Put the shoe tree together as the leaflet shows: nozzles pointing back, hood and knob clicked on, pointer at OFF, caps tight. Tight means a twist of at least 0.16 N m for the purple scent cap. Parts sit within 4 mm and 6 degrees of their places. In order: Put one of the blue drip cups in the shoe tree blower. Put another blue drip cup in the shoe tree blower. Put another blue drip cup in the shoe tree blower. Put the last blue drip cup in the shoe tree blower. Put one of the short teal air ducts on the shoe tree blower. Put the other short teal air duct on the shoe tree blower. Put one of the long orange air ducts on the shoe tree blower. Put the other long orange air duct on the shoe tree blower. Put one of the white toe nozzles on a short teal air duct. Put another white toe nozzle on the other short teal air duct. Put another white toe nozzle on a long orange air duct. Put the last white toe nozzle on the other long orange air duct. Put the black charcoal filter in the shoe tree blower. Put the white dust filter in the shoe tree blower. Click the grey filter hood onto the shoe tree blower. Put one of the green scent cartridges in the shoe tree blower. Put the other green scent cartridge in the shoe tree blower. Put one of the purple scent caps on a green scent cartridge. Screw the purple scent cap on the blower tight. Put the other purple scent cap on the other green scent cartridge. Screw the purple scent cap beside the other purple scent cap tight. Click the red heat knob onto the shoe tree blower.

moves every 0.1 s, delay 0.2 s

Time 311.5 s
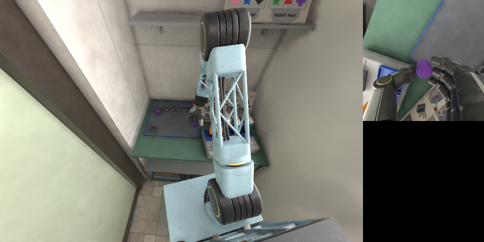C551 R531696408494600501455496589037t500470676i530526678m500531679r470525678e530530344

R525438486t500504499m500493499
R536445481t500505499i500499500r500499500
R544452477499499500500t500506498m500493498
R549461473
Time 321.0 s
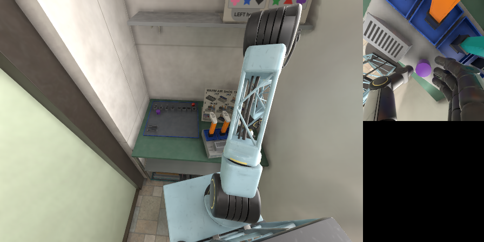C551 R602708368496600502556501583050t500462676i530535678m500536678r470535678e564532346

R500502500500443500500
R501503500500444500500
R501503501500450500500
R500501501500470500500
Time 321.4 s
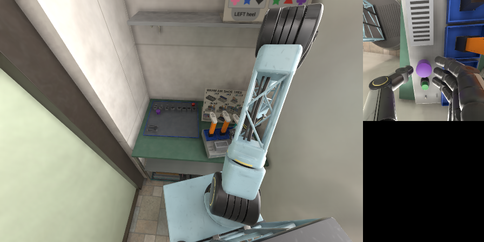C551 R602708368496600498479501598050t500462676i530535678m500536678r470535678e571531343

hold
hold
hold
R500501500t500501500m500499500
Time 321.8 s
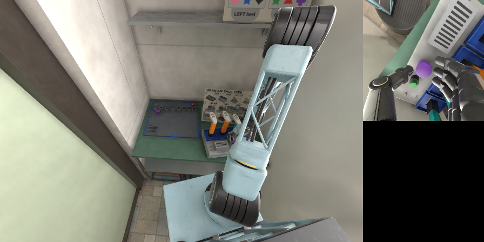C551 R602708368497600497445501583050t500462676i530535678m500536678r470535678e573531342

R499501500t500505500i500496500m500495500r500496500
Ri500493500r500493500
Rt500505500i500495500m500495500r500496500
R500500500500504500500t500505500i500495500m500495500r500496500
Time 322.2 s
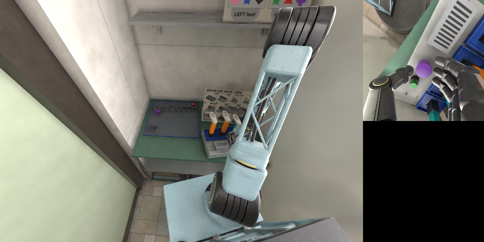C551 R602709368497600497445501584045t500465676i530533678m500533678r470534678e573531342

R500500500500511500500t500505500i500496500m500495500r500496500
R500500500500530500500t500501500m500499500r500496500e491502506
R500500499500549500500t500508497i500498499m500496498r500498499
R499501499500560500500t500516494i500495498m500491497r500495498
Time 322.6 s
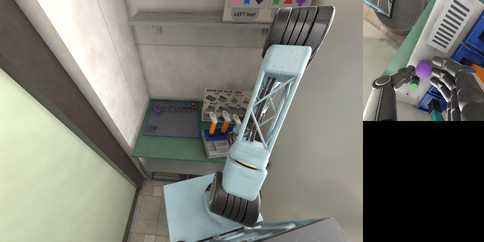C551 R602709368496600497455501589038t500468676i530527678m500530679r470528678e572532343

R499501499500562500500t500519494i500493498m500489497r500494498
R499500500500562500500t500516495i500495499e480504510
R499500502500562500500i500496499m500487497
R500500502500560500500t500513496i500499500
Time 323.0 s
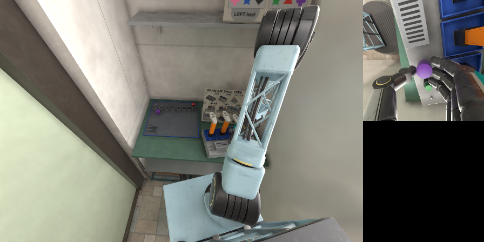C551 R601709368495600500535501594036t500472675i530522676m500531678r470522676e565533347

R501500502500558500500t500511497i500501500m500488497r500500501
R501500501500556499500t500510498r500501501e476506511
R501500501500553499500i500502501m500489498
R501500501500551499500t500509497m500490498r500501500
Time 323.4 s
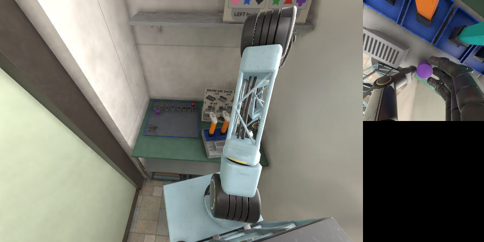C551 R601709368497600504593502537036t500472675i530520676m500531678r470521676e557535351

R501500501500549500500t500508498i500502501r500502500e475508510
R501500500500547499500t500507498m500491498
R501500500500545499500m500492498r500502500
R501500500500544499500i500501500
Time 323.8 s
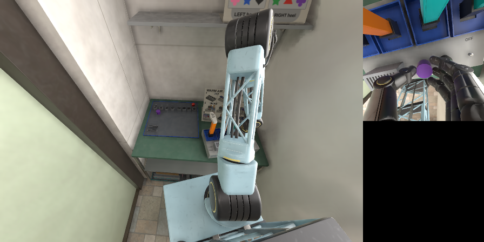C551 R601709368500600504597501475036t500471676i530522677m500531678r470522677e549537354

R501501500500543500500e476512512
R501500500500542500500t500509497
R501500500500541500500m500491498r500499500
R501500500499541500500t500510497i500499500
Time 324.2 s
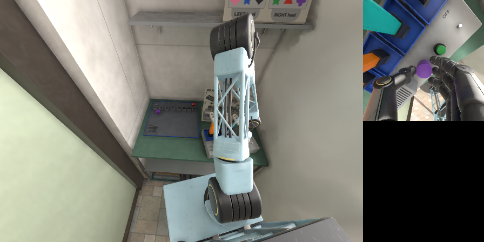C551 R601709368503600504558502418036t500471676i530523677m500530678r470524677e538542359

R501500499499541500500
R500500499499541499500e476516510
R501500499500540499500
R501500499500528500500
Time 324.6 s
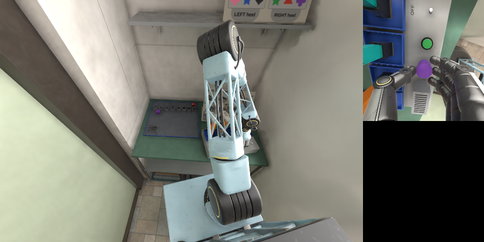C551 R602709368504600501503501400036t500471676i530523677m500531678r470523677e529547363

R500500498500513500500
R500500498t500508498
Ri500501500
hold
